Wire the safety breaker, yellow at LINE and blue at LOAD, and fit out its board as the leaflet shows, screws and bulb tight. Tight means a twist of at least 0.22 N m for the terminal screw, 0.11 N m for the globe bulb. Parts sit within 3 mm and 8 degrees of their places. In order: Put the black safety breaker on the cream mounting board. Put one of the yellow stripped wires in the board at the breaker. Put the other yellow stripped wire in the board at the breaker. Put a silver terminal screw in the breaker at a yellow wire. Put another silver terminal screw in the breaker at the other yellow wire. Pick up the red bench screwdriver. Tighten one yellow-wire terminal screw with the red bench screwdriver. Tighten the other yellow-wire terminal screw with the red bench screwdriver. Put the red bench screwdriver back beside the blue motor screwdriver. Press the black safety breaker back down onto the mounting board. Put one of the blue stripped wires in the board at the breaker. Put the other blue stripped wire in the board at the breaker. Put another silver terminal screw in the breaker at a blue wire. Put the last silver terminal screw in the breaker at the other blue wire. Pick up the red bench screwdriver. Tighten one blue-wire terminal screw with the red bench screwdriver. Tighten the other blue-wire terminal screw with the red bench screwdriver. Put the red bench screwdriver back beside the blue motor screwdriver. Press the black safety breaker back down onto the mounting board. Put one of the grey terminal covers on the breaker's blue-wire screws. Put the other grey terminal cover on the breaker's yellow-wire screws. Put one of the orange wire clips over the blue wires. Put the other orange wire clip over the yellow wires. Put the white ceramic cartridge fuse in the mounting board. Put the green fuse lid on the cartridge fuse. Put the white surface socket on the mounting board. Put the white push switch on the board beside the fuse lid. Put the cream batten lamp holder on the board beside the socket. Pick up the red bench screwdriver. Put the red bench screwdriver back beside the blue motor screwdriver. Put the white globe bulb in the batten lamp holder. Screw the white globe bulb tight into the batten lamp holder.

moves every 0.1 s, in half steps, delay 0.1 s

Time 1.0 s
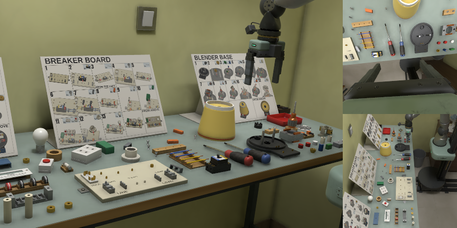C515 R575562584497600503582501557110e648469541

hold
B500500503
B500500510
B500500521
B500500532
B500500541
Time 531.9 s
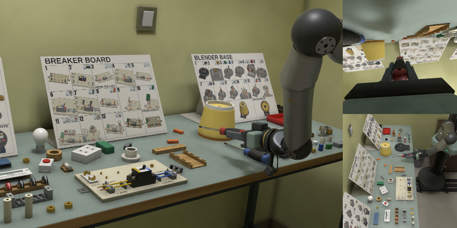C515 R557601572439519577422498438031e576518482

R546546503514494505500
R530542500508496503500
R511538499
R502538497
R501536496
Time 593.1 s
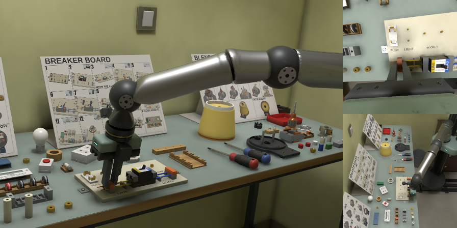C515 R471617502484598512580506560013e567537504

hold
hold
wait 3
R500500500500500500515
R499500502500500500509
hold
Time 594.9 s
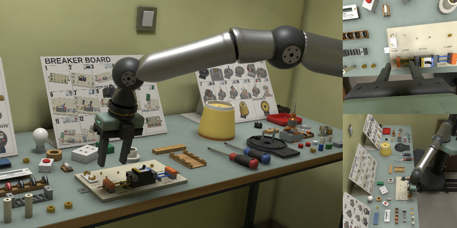C515 R472605504484598512580505560050e568526505

hold
hold
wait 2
R500498500e500504500
Re503506500
Re503508500
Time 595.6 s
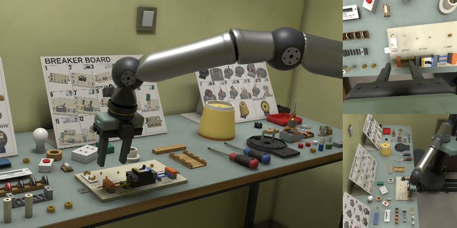C515 R472604504485598512580505560050e568526505

Re503512500
Re503514500
Re504516501
Re504520501
Re503524502
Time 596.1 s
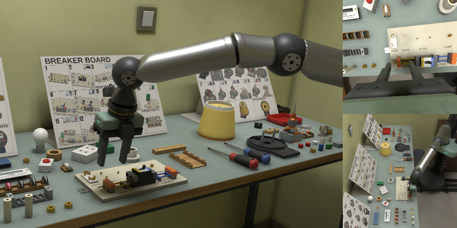C515 R472604504484598512580506560050e569530505

Re503524502
Re503526502
Re503528502
Re503530502
Re503530502
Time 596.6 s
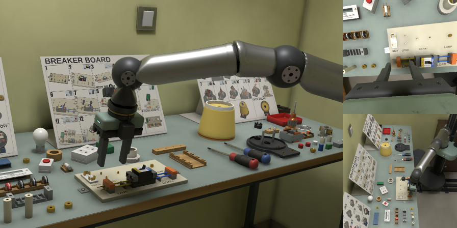C515 R472604504484598512580505560050e570537505

Re502530501
Re500530503
R500500500e500530503
Re500526503
R500502500e500522503
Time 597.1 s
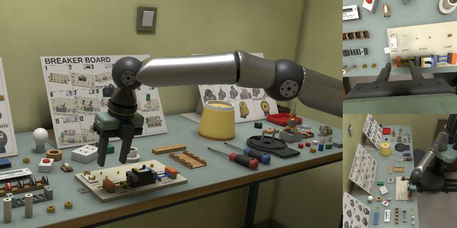C515 R472604504484598512580505560050e570545506

Re500518503
hold
Re500510500
hold
hold
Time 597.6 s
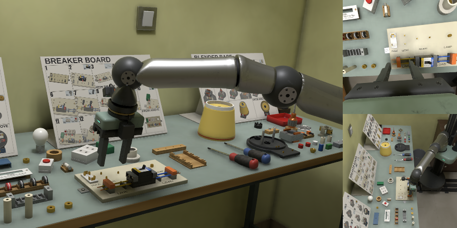C515 R472604504484598512580506560050e570549506

hold
hold
R495500509495514504500
R493498520490528507500
R489498524488534509500
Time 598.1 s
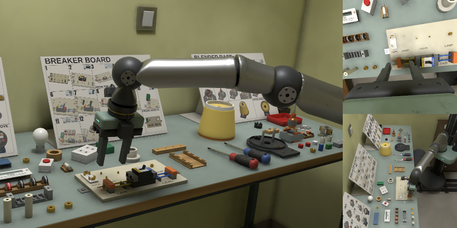C515 R471604505484598511582507556050e570549507

R489500521488534509500
R489498521488532509500
R489496521490532510500
R489498521490532510500
R491498521488532509500
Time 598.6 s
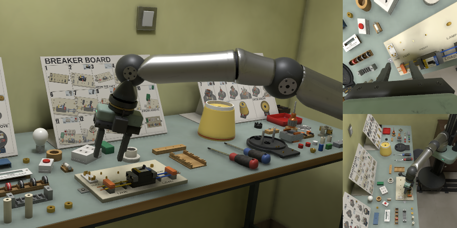C515 R468604512478597506595520523050e571544510

R491494521487532510500
R489496521487532510500
R489498521488532509500
R490498523488532509500
R491498521488532509500
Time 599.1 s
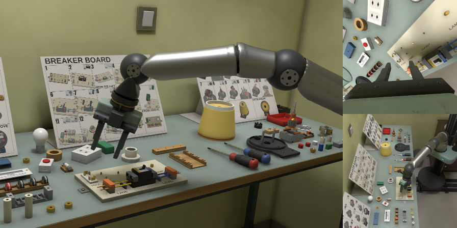C515 R466603518471596503596529493050e573540513

R489498521488532509500
R481502518483528509500
R478506516477522510500
R476508515474518508500
R475508513474518508500
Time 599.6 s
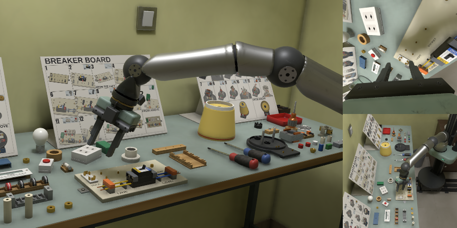C515 R462603523464593497587533463050e573539517

R476510515473518509500
R476508515473520509500
R476506515474520510500
R476508515474518510500
R477506517474518508500
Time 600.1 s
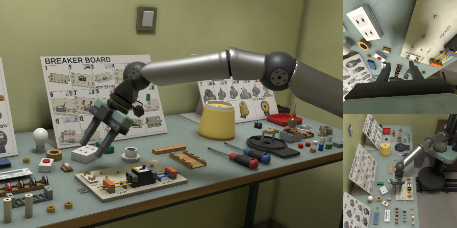C515 R456606527454587481576527440050e572543525

R475506516474518508500
R476508515474518510500
R477506517474520510500
R475506516473520509500
R475508516473520509500
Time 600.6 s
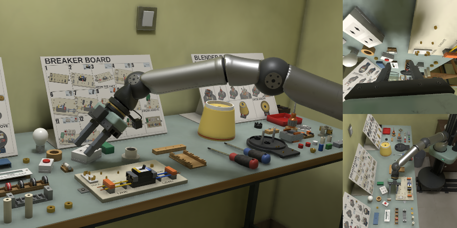C515 R449608532443576470561516422050e571548533

R475506519473518509500
R475504516475516509500
R475518509483510512500
R477526497488504516500
R480532497491502515500
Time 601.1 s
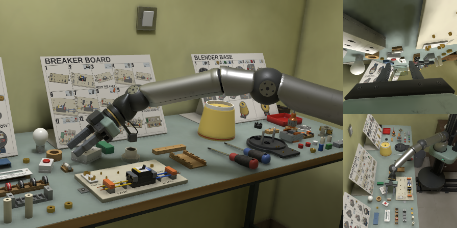C515 R442612535430562463548501412050e570556540

R481530498493500515500
R487516497494500511500
R494504501
hold
hold
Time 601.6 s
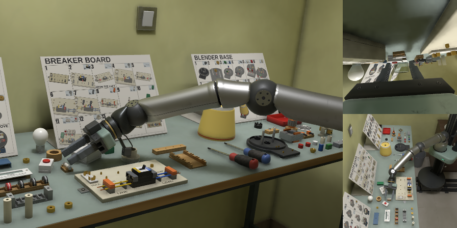C515 R439616535425553461547501412050e569564543

R500502500500500500503
R500504500
R498508499502500501495
R500510497
R500510497
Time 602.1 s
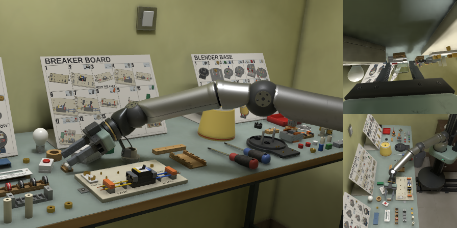C515 R438618535425553461547502412048e569565543

R500510500
R500510500
R500510500
R500508500
hold
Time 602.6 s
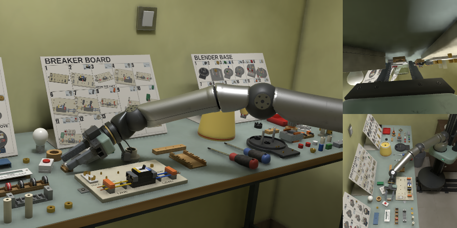C515 R438620535425553461547502412048e569567543

hold
R500500500500500500497
hold
R500500500500498500497
hold
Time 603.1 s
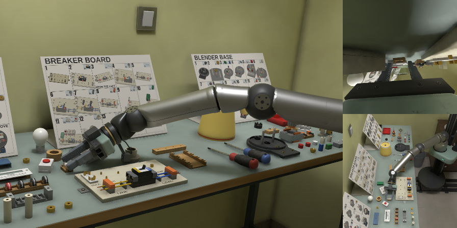C515 R438621535425553461547501412042e569567543

R500500500500500500497
hold
R500500500500500500497
hold
hold
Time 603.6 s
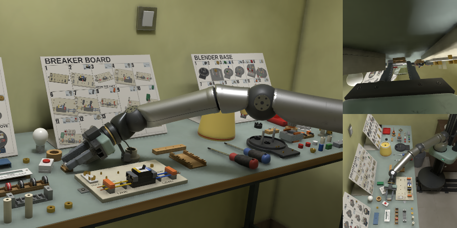C515 R438621535425553460548501412038e569568543

hold
R500498500
R500496500
R500494500
R500494500
R500494500
hold
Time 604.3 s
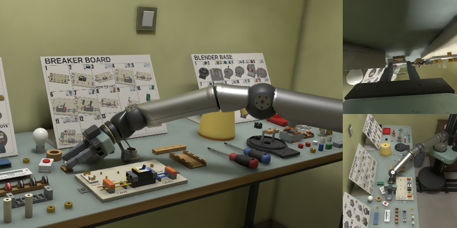C515 R438620535425553460548501412038e569567543

hold
hold
R502494501500500500495
R503486502
R503482502
R503486502
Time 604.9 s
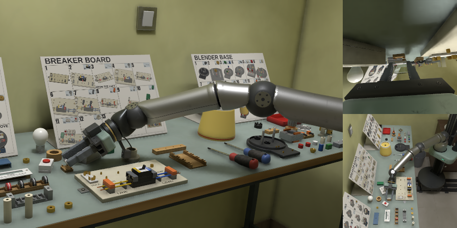C515 R439618535425553460548501412038e569565543

hold
hold
hold
hold
R512478491
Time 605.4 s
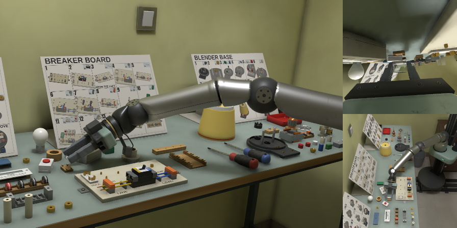C515 R439616535425553460548501412038e569563543

R526460480501500498500
R541462463505498494500
R549486452508496486500
R553492447509496485500
R552492449509496485500
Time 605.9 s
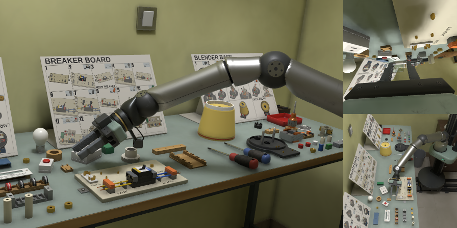C515 R449609526429559462549502413038e574545542

R535504458
R516516472502498497500
R509522479
R510518480
R507518488
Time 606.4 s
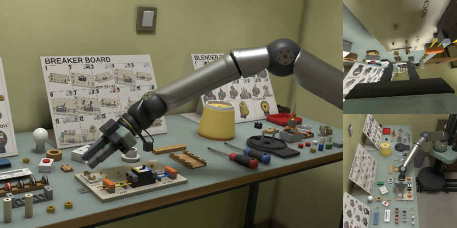C515 R456612517433564463551503414038e576536537

R502516497
R500510500
hold
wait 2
R500502500
hold
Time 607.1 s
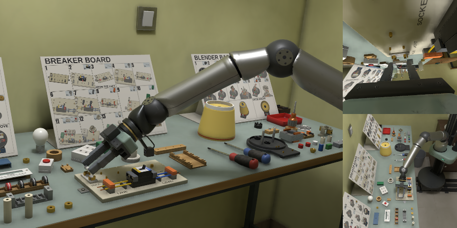C515 R456614516433564462551503414038e576536538

R501504498
hold
R501504498
hold
R500504500
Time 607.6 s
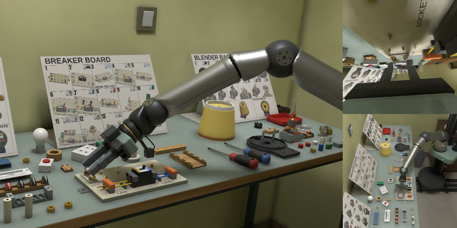C515 R456615516433564462551503414038e576537538

R500504500
hold
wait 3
R502502501
hold
R500502500
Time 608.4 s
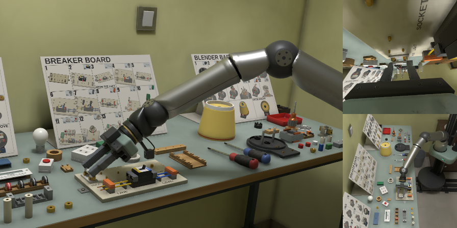C515 R457616516433564462551503414038e576537539

R500502500
R500502500
R500502500
R500502500
R500504500
hold
R500500500
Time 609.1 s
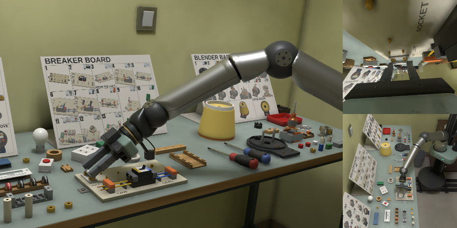C515 R457617516433564462551503414038e576537539

hold
hold
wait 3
R500500500500500500515
R500500500500500500506
hold
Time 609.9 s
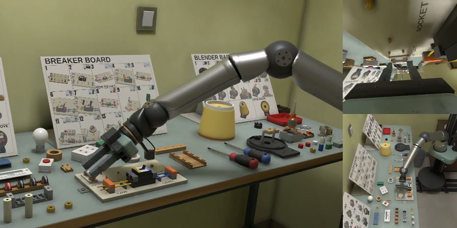C515 R457617516433564462551503414052e576537539

hold
hold
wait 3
R500496500
R502492501501500498460
R502494501501500498460
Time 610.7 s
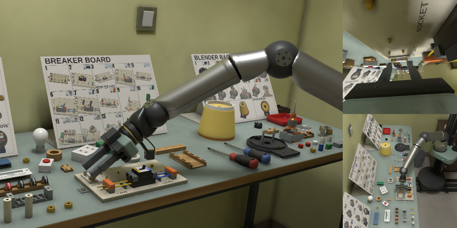C515 R457616516433564462551503414044e576537539

R500498500500500500460
R500500500500500500490
R500500500
hold
hold
hold
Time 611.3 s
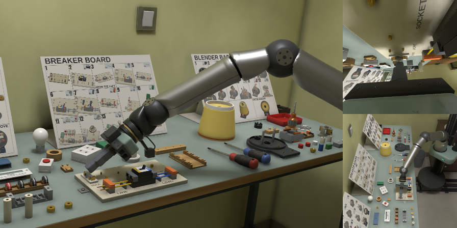C515 R457615516433565463551503414000e576536538

R500502500
hold
R500504500
hold
R502504501
hold
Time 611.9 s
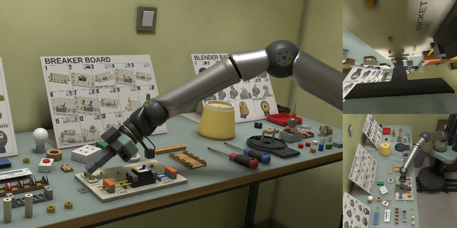C515 R457616516433565463551503414000e576537538

R500504500
hold
R500506500
R500508500
hold
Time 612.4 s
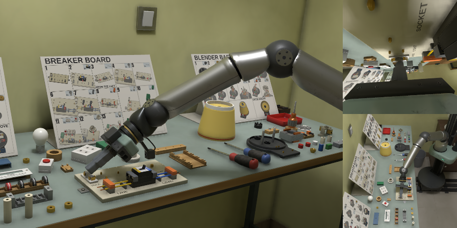C515 R457616516433564463551503414000e576537539

R498510499
hold
R498512499
R500514500
hold
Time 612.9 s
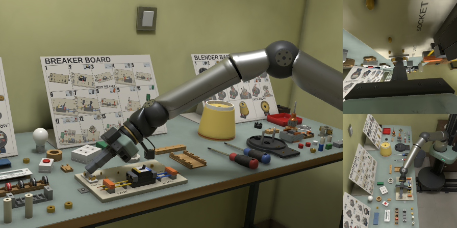C515 R457616516433564463551503414000e576537539

R500516500
hold
R500502500500500500500
hold
hold
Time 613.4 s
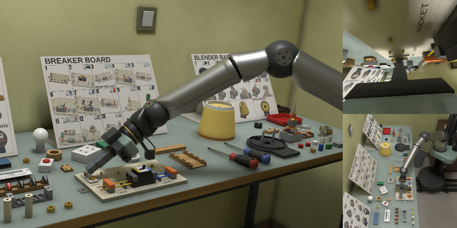C515 R457616516433564462551503414000e576537539

hold
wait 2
R500504500500500497500
hold
R500506500
hold
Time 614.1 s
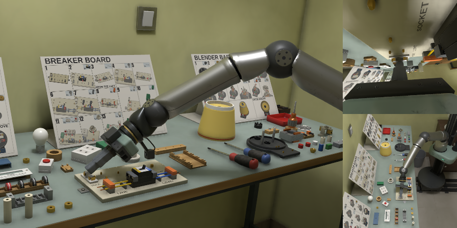C515 R457616516433564462551502414000e576537539

R500508500
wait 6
R501510498
hold
R500512500
hold
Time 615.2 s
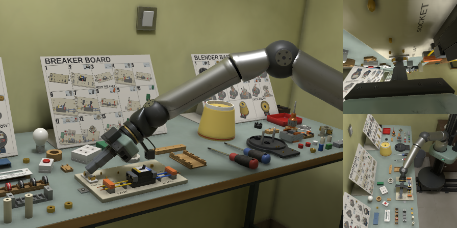C515 R457616516433564462551503414000e576537539

hold
hold
hold
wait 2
R498514499
hold
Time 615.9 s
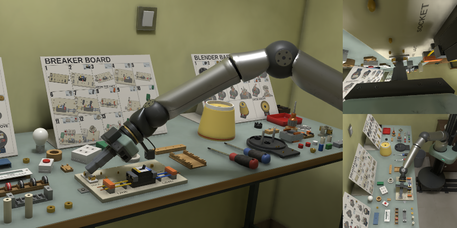C515 R457616516433564462551502414000e576537539

R498516499
hold
hold
R498518499
hold
R498520499
hold
R500522500
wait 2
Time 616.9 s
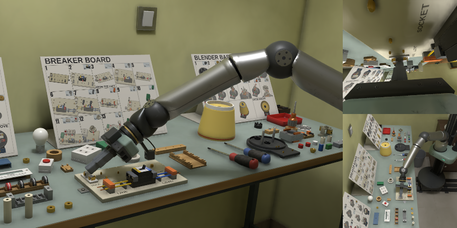C515 R457616516433563462551503414000e576538540

hold
hold
hold
R498514499
R498506499
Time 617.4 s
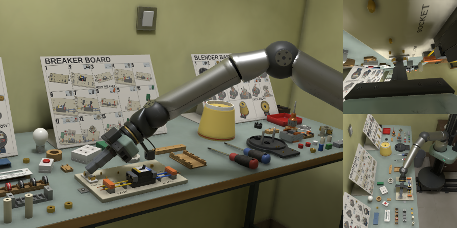C515 R457616516432563462551503414000e576538540

R500498500
R500490500501502498516
R498472496
R499464492503498500500
R500476493511490499500
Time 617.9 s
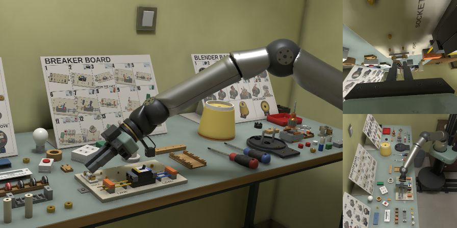C515 R457614516433564463550502414016e577535538

R501496498522482497500
R501504498526478495500
R502504501526480495500
R502504501528480496500
R502504501528478496500
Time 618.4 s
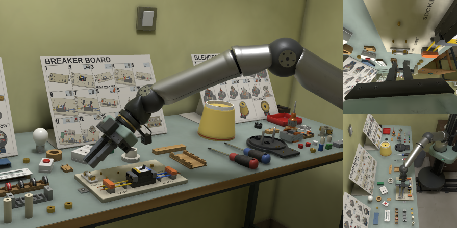C515 R457611515441573466563516424016e575535530

R500504500526478495500
R502504501526478495500
R503504500528478496500
R501504498527478498500
R500504500525480497500
